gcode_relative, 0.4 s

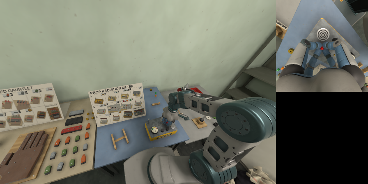R 308 -160 89, 0 0 -100, 7 100 0, 10, tips 0 -14 156, 15 0 157, 0 15 156, -15 0 157. Base. Camera 20 142 724, 71 -19 -68, -25 -97 0

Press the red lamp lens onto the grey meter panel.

G91 G1 X-0.1 Y-0.3 Z-0.3 A0.0 B0.0 C0.0 S11.9
M100 (thumb) 0.0 -6.5 2.3
M100 (index) 9.3 0.0 4.2
M100 (middle) 0.0 11.2 4.9
M100 (ring) -10.3 0.0 4.2
